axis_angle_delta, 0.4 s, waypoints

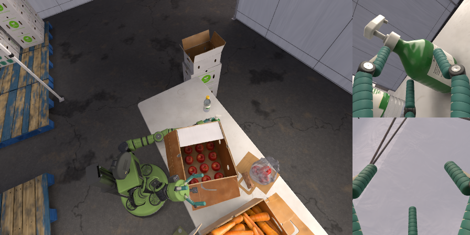R 461 -396 766, 64 -30 71, 66 69 -30, 102. L 877 150 83, 100 -3 4, -1 -87 -50, 72. Camera 410 -477 1455, 11 50 -86, 92 -37 -10

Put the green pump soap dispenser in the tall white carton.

right position: 0.0 0.1 0.0; rotation: -0.99 -0.07 0.13 0.1; gripper: 10.2
left position: 0.0 0.0 0.0; rotation: -0.35 -0.20 0.92 0.1; gripper: 6.2
